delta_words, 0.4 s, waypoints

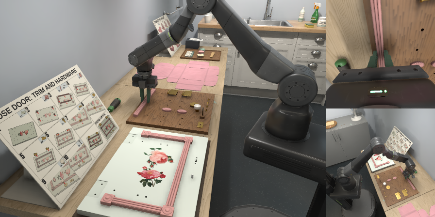R -84 529 1112, 0 100 0, 97 0 -24, 19. Base. Camera 545, 0 46 89, 100 0 0

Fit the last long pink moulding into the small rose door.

R up 34 near 14 tipaway 0 close 19 B500500500
